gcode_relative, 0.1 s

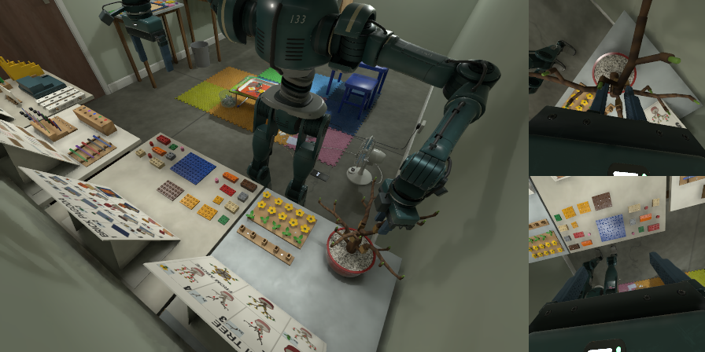R 408 -266 455, 0 0 -100, 0 -100 0, 110. L 410 508 229, 0 0 -100, 87 49 0, 28. Base. Camera 839 421 779, -54 -36 -76, -56 83 1

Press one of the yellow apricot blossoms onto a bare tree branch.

T2 G91 G1 X0.0 Y0.0 Z0.0 A0.0 B0.0 C0.0 S38.5
